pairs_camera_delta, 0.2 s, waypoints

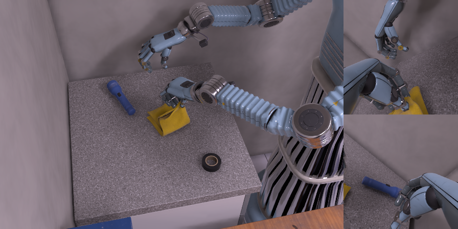R -52 -175 1439, 0 67 74, -98 15 -14, 40, tips 16 61 127, 25 117 128, 7 117 127, -11 118 123, -27 120 107. L 28 -44 1348, 0 67 74, 66 56 -50, 1, tips 16 -77 127, 25 -93 127, 7 -96 127, -11 -90 123, -28 -93 107. Camera 1935, 0 -67 -75

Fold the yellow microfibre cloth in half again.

R: position x=+0 y=+0 z=+0 rotation rx=+0.1 ry=+0.0 rz=+0.0 grip=+1 thumb thumb_x=+0 thumb_y=+1 thumb_z=+0 index index_x=+0 index_y=+0 index_z=+0 middle middle_x=+0 middle_y=+0 middle_z=+0 ring ring_x=+0 ring_y=+0 ring_z=+0 little little_x=+0 little_y=+0 little_z=+0 | L: position x=+57 y=+73 z=-41 rotation rx=+2.4 ry=+2.7 rz=+5.0 grip=-1 thumb thumb_x=+1 thumb_y=-8 thumb_z=-3 index index_x=-1 index_y=+5 index_z=-2 middle middle_x=+0 middle_y=+3 middle_z=-1 ring ring_x=+0 ring_y=+0 ring_z=+0 little little_x=+0 little_y=+0 little_z=+0
